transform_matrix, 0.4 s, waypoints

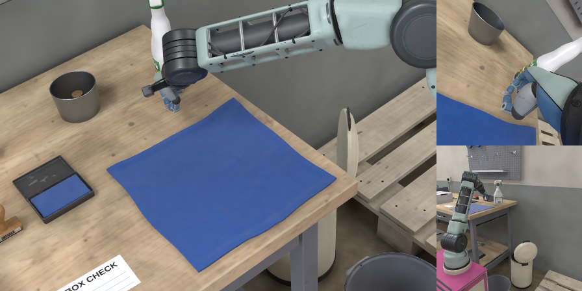R 914 264 947, -1 0 -100, 98 -19 -1, 1, tips 14 29 90, 15 47 92, 6 38 54, -8 36 48, -18 35 44. Camera -65 780 1852, 62 -39 -68, -61 -79 -10
matrix: 0.194 0.981 -0.009 0.914 0.981 -0.194 -0.002 0.264 -0.004 -0.008 -1.000 0.947; gripper: 0.001; thumb: 0.014 0.029 0.090; index: 0.015 0.047 0.092; middle: 0.006 0.038 0.054; ring: -0.008 0.036 0.048; little: -0.018 0.035 0.044

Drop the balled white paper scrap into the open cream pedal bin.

matrix: 0.229 0.971 -0.072 0.873 0.973 -0.228 0.025 0.141 0.008 -0.076 -0.997 0.953; gripper: 0.000; thumb: 0.015 0.033 0.088; index: 0.017 0.043 0.090; middle: 0.005 0.038 0.055; little: -0.018 0.034 0.044
